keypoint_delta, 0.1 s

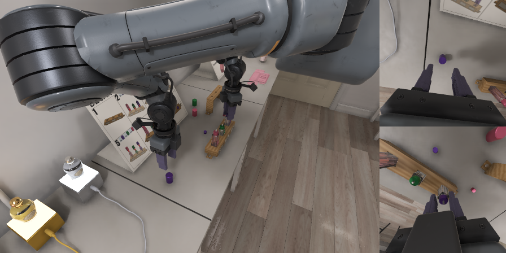R 174 554 752, 0 100 0, -28 0 96, 30. L -70 527 463, 0 100 0, 46 0 89, 46. Camera 1440, 0 64 77, 100 0 0

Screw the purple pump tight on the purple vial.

R500500500521500512481500489 L500500500
